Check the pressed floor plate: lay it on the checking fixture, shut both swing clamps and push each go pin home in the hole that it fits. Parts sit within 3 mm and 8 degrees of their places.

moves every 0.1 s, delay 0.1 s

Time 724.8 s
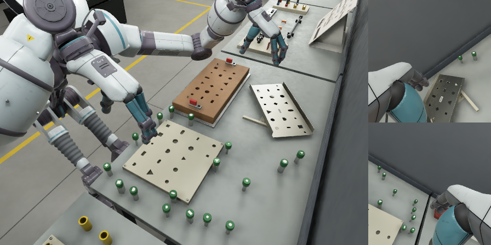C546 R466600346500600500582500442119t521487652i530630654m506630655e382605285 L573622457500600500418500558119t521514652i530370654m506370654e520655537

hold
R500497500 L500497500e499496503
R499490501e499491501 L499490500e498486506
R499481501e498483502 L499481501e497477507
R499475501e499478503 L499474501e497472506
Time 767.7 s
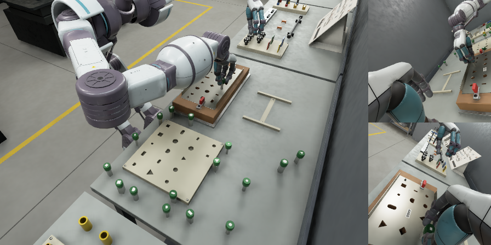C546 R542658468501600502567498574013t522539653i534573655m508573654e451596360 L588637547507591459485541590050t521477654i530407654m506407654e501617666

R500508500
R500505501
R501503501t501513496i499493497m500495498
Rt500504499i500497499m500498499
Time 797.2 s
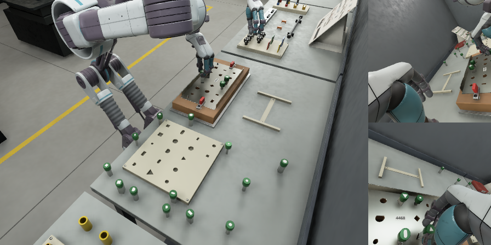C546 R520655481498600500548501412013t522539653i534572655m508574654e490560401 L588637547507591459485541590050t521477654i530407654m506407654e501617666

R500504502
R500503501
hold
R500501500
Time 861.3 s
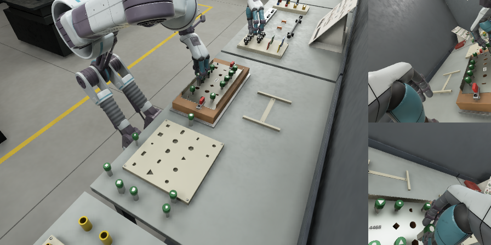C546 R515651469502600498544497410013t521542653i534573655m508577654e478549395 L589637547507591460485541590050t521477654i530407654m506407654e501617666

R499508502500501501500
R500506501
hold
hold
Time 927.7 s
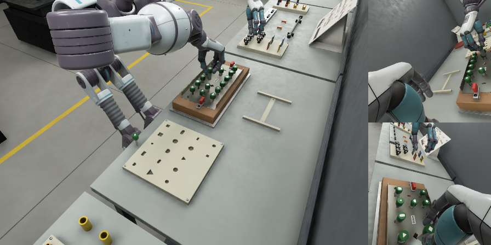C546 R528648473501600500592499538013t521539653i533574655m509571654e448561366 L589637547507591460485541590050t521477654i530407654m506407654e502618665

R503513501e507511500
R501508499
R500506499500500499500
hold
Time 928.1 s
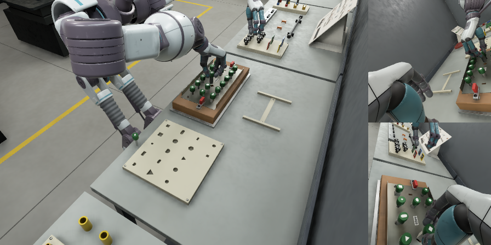C546 R530654475501600501593498538013t521539653i533574655m509571654e452566367 L588637547507591460485541590050t521477654i530407654m506407654e502618665

hold
hold
R502501498500500502500
R505501497500500503500
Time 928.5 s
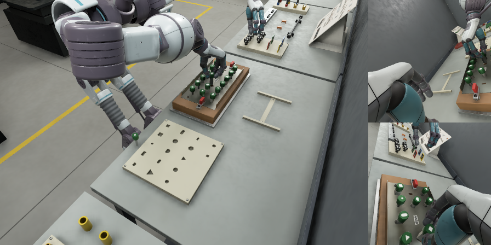C546 R530654475502600501593497538013t521539653i533574655m509571654e452566366 L588637547507591460485541590050t521477654i530407654m506407654e502618665

R504502498
R501503500
R500504500
R500504500
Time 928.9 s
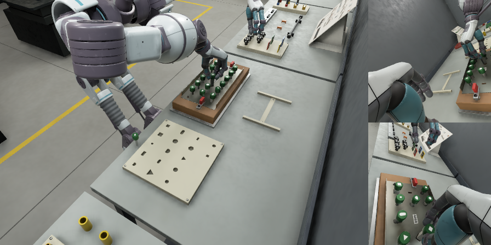C546 R532656474500600501593500538013t521539653i533574655m509571654e453566367 L589637547507591460485541590050t521477654i530407654m506407654e502618665

R500504500
R500504500
hold
hold
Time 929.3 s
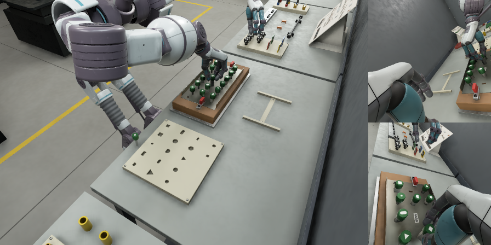C546 R532657474500600501593500538013t521539653i533574655m509571654e453568367 L589637547507591460485541590050t521477654i530407654m506407654e502618665

hold
R500503500
R500507500
R500509500
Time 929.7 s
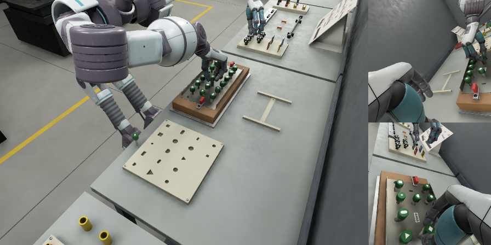C546 R532658474500600501593500538013t521539653i533574655m509571654e454568366 L588637547507591460485541590050t521477654i530407654m506407654e502618665

R500509500e503503501
R500507500
R500504500t500513497i499493498m500494498
Rt500504499i500498499m500498499
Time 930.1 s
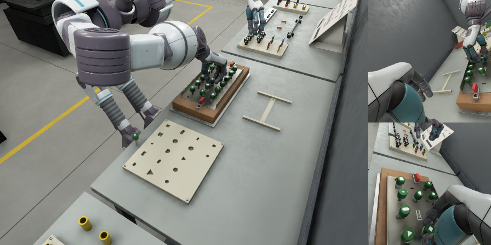C546 R532662474500600501593500538013t521539653i533574655m509571654e455570366 L589637547507591460485541590050t521477654i530407654m506407654e502618665

Rt500499500i500501500m500501500
hold
Rt500499500i499501500m500501500
Ri500501500m500501500
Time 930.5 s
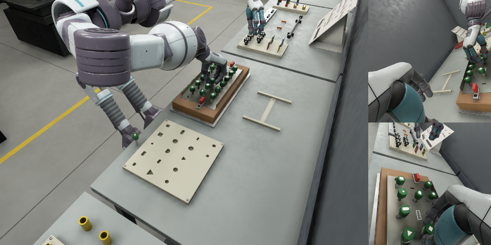C546 R532662474500600501593500537017t521537653i534576655m509573655e455571366 L589637547507591460485541590050t521477654i530407654m506407654e502618665

Rt500497500i500503500m500503500
Rt500493500i500508500m500509500
Rt500491500i500510500m500514500
Rt500494500i500507500m500510500
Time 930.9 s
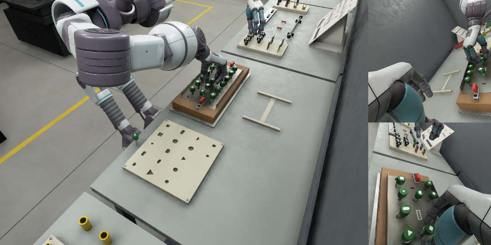C546 R532662474500600501593500538027t521533653i533581655m509579655e455571366 L588637547507591460485541590050t521477654i530407654m506407654e502618665

Rt500499500
hold
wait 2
R500492500
R498484498
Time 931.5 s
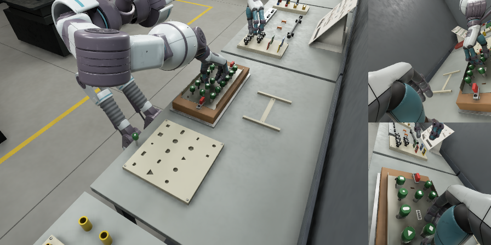C546 R532662474500600501593500538036t521530653i534586655m509586655e455571366 L588637547507591460485541590050t521477654i530407654m506407654e502618665

R489477491500499500500
R479475482500498501500e464481488
R467484469500497500500e447488481
R458496459500496500500e432499475
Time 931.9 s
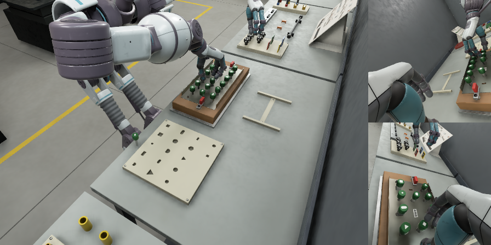C546 R526652468500600501592500540036t521530653i534586655m509586655e446565364 L589637547507591460485541590050t521477654i530407654m506407654e502618665

R455502454500495501500m500499500e425508476
R456502453500495501500e419509480
R456501453500495501500e417513487
R455500453499495501500e412518491
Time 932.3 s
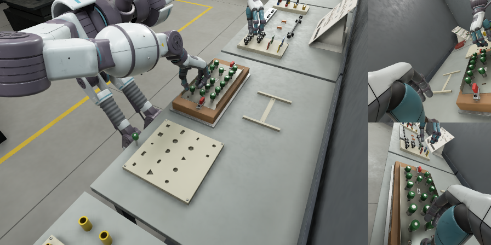C546 R506652449500600501589499546035t521530653i534586655m509585655e414567354 L588637547507591460485541590050t521477654i530407654m506407654e502618665

R455500453499495501500e413524498
R456500453500495501500e413531504
R456500453500495501500e416537511
R456501454499495502500
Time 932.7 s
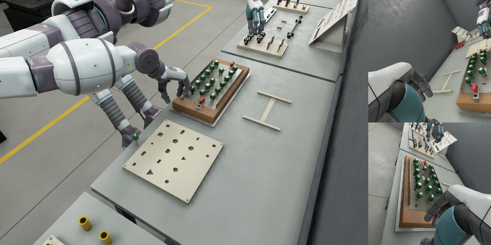C546 R487652429501600501585499553035t521530653i534586655m509585655e375578353 L588637547507591459485541590050t521477654i530407654m506407654e502618665

R457501456499495502500
R459501457499496502500
R459504457499496502500
R459507458500496501500
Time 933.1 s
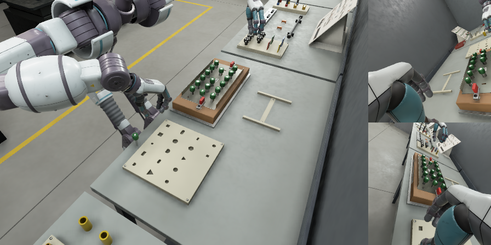C546 R468652410501600500581499558035t521530653i534586655m509585655e342596362 L588637547507591460485541590050t521477654i530407654m506407654e502618665

R463511463500496501500
R470514470499497502500
R482515481499498502500
R493514490
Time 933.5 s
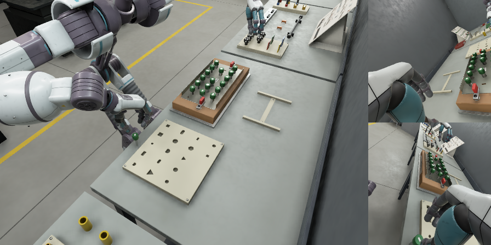C546 R454657396501600500578499562035t521530653i534586655m509585655e324608374 L588637547507591460485541590050t521477654i530407654m506407654e502618665

R498510496
hold
hold
hold
R500503502
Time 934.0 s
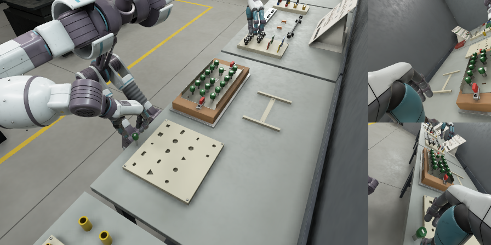C546 R453661394500600500578500563035t521530653i534586655m509585655e323609376 L589637547507591460485541590050t521477654i530407654m506407654e502618665

R500508505t500502500i500497500m500498500
R500512505t500505500i500494500m500495500
R500514503i500493500m500495500
R500512501t500504500i500493500m500495500
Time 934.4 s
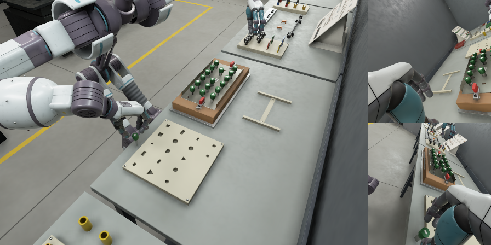C546 R453664395500600500578500563031t521532653i534583655m509583655e323609375 L589637547507591460485541590050t521477654i530407654m506407654e502618665

R499510500t500504500i500493500m500495500
R499508500t500504500i500493500m500495500
R500506500t500504500i500493499m500495500
R500503500t500504500i500493499m500494500
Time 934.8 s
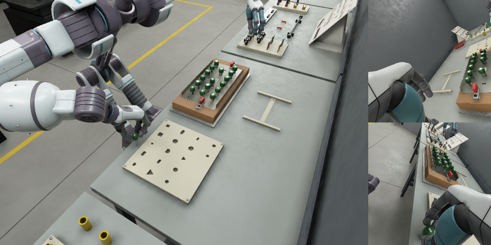C546 R452668396500600500578500563019t521537653i534575655m509577655e322609376 L588637547507591460485541590050t521477654i530407654m506407654e502618665

R500502500t500503499i500497499m500498499
Rt501511497i499496498m500496497
Rt502518494i498494497m500494496
Rt502518495i498492498
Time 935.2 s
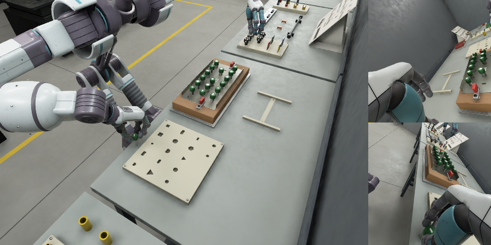C546 R453669396500600500578500563015t521537653i534571655m509575654e323609376 L588637547507591460485541590050t521477654i530407654m506407654e502618665

Ri498491497m499492497
R500499500
R500495500
R500488500
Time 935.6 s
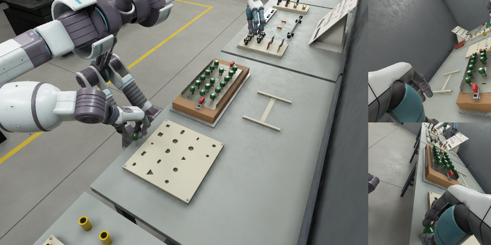C546 R453669396500600500578500563014t522539653i534572655m509575654e323609376 L588637547507591460485541590050t521477654i530407654m506407654e502618665

R501477502500499500500
R504467506
R512462515500497500500
R522461525500494500500
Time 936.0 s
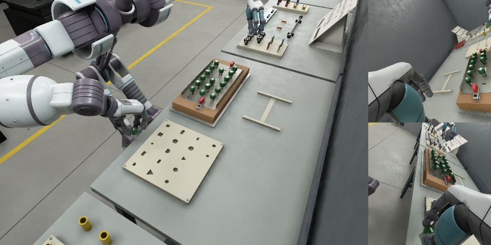C546 R453660397500600500577500563014t521539653i534572655m508574654e323608375 L588637547507591460485541590050t521477654i530407654m506407654e502618665

R531467533500491501500
R537474539501490501500
R540482543501489500500
R541488545501489499500e567464473
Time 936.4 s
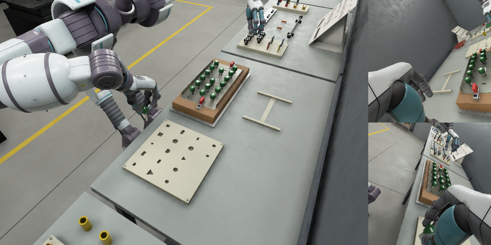C546 R465645410499600499569501572014t522539653i534572655m508574654e341597363 L588637547507591460485541590050t521477654i530407654m506407654e502617665

R541495547501488499500e574462478
R541499548501488499500e577465483
R542499549501488499500e581469489
R543497548501488499500e583474495
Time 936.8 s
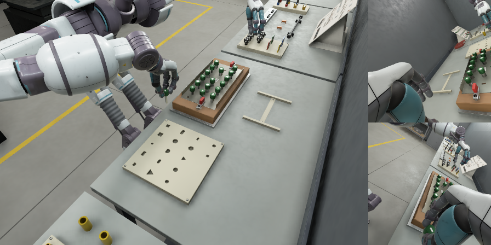C546 R483642431499600500556501583013t522539653i534571655m508574654e374581352 L588637547507591460485541590050t521477654i530407654m506407654e502618665

R543497548501489499500e584479502
R543498549502489499500e583484508
R542499549502488499500e579488512
R541499548501488499500e578493518
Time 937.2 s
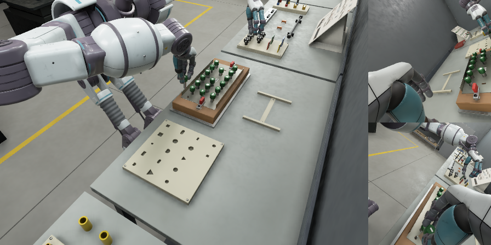C546 R502641452499600500540500592013t522539653i534571655m508574654e411570353 L589637547507591460485541590050t521477654i530407654m506407654e502617665

R542500548501488499500e575496522
R544500548501488498500e573500527
R545501547501488499500e570505530
R544503546501488499500e566511532
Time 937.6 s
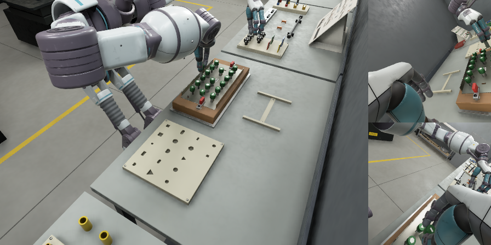C546 R520640473499600501522499597013t522539653i534571654m508574654e445567363 L589637547507591460485541590050t521477654i530407654m506407654e502618665

R545503547501488499500t500517495e564513537
R545503547501488499500e560514540
R541508543501489499500e552516539
R534514537501491499500e542516535
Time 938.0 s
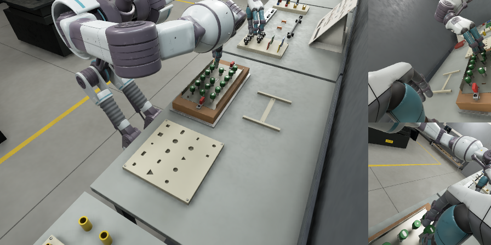C546 R539641493499600501504499600013t521539653i534571654m508575654e474572379 L589637547507591460485541590050t521477654i530407654m506407654e502618665

R522520525501494499500
R511522514
R503520505500499499500
R501515501
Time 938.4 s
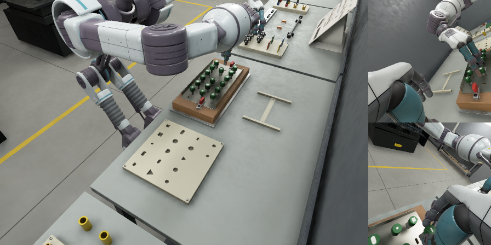C546 R550649506499600502494498600013t521539653i533571654m508575654e488580391 L589637547507591460485541590050t521477654i530407654m506407654e502618665

R501511500500500499500
R502507500
R501503500
hold
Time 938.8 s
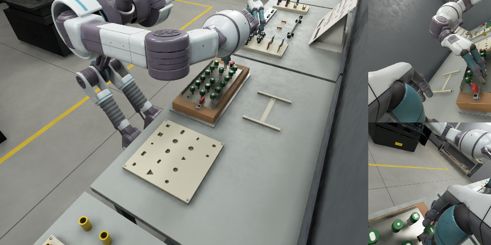C546 R550654506499600502494498600013t521539653i533571654m508575654e489583391 L589637547507591460485541590050t521477654i530407654m506407654e502618665

hold
hold
R499502500499500499500
R499505501e501495502
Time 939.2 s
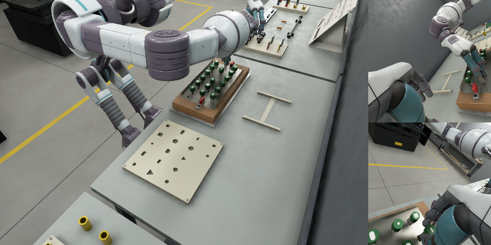C546 R550654506500600502494498600013t521539653i533571654m508575654e489583391 L588637547507591460485541590050t521477654i530407654m506407654e502618665

R499505501
R499504500
R500503500
R501503500
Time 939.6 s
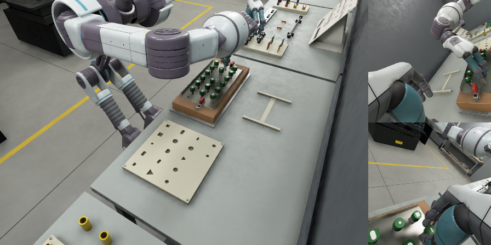C546 R550656506500600501494499600013t521539653i533571654m508575654e489582391 L588637547507591460485541590050t521477654i530407654m506407654e502618665

hold
hold
hold
R500504501
R500507501
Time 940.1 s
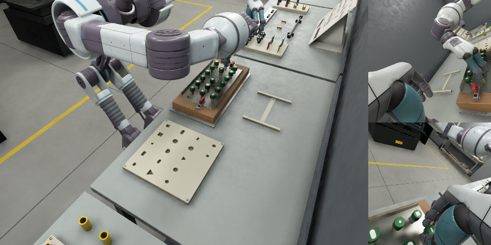C546 R550657506500600501494499600013t521539653i533571654m508575654e489583391 L589637547507591460485541590050t521477654i530407654m506407654e502618665

R500509500
R499509500
R499507500
R500504500t501513496i499494498m500494497
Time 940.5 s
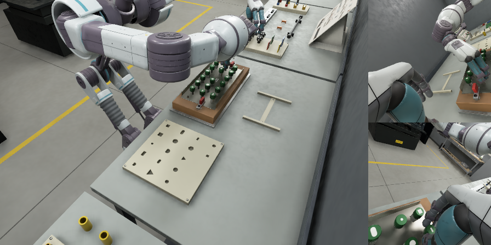C546 R550661506500600501494499600013t521539653i533571654m508575654e489585391 L589637547507591460485541590050t521477654i530407654m506407654e502618665

R500501501t500504499i500498499m500498499
Rt500499500i500501500m500501500
hold
Rt500499500i500501500m500501500
